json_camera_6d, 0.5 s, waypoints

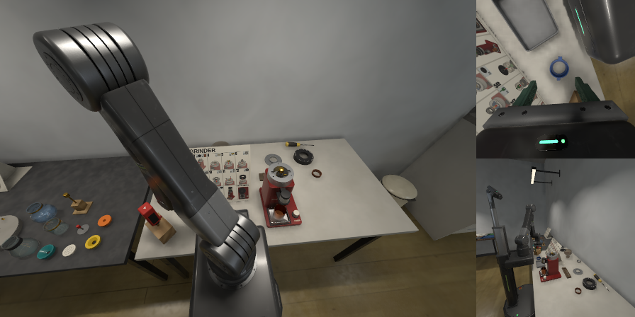R -168 229 718, 1 69 73, -31 69 -65, 78. Base. Camera 816, 0 -69 -72
{"arm": {"position": [-0.168, 0.229, 0.718], "rotation": [0.950, 0.219, -0.221, -0.311, 0.694, -0.650], "gripper": 0.078}, "base": [0.000, 0.000, 0.000]}

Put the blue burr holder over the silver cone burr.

{"arm": {"position": [-0.179, 0.295, 0.776], "rotation": [0.950, 0.224, -0.217, -0.312, 0.692, -0.651], "gripper": 0.078}, "base": [0.000, 0.000, 0.000]}
